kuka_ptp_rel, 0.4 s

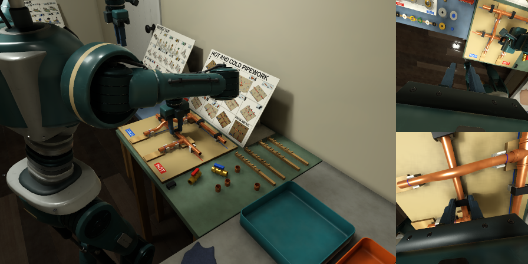R joints 78 28 -106 95 77 -70 4, 435 -99 45, 0 0 -100, 92 -40 0, 30. L joints 130 34 -117 99 -58 84 32, 444 151 363, 0 0 -100, -40 -92 0, 30. Torso joints 470. Base. Camera -301 -658 683, 70 43 -58, 53 -85 1

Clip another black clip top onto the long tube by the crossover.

R: PTP_REL {A1 -0.13, A2 -0.12, A3 -0.05, A4 -0.22, A5 -0.06, A6 0.06, A7 -0.14}
R: GRIP(45.1)
L: PTP_REL {A1 -0.05, A2 -0.02, A3 -0.01, A4 -0.04, A5 -0.02, A6 -0.01, A7 -0.03}
